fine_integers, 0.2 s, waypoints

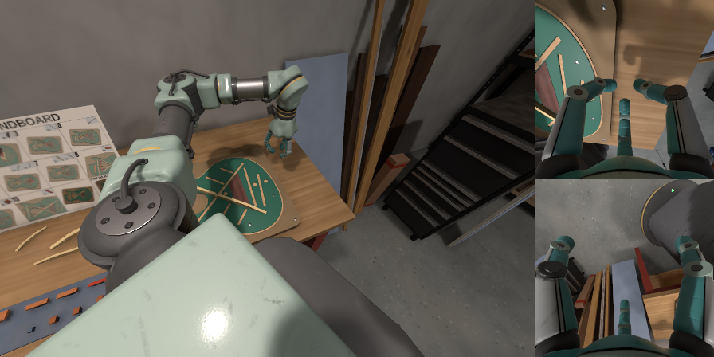R 332 -300 220, 0 0 -100, -35 94 0, 142, tips 0 -82 147, 71 41 147, -71 41 147. L 465 382 90, -2 10 -99, 97 23 0, 28, tips 0 23 146, 19 -11 146, -19 -11 146. Base. Head 45 50. Camera 80 55 530, 45 46 -77, 71 -71 0
33162,-29972,21980,-5534,30908,75,14210,0,-8185,14667,7071,4077,14674,-7077,4075,14672,46458,38239,9015,-18981,-24046,-1008,2817,0,2251,14645,1892,-1073,14628,-1901,-1109,14612,0,0,0,7851,8704

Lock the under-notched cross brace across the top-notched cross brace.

33172,-29950,21980,-5537,30914,74,14210,0,-8180,14669,7073,4070,14675,-7073,4070,14675,42742,44987,8839,-17058,-24884,-1239,2981,0,2276,14718,2013,-1103,14692,-1950,-1138,14674,-21,-6,-2,7849,8704
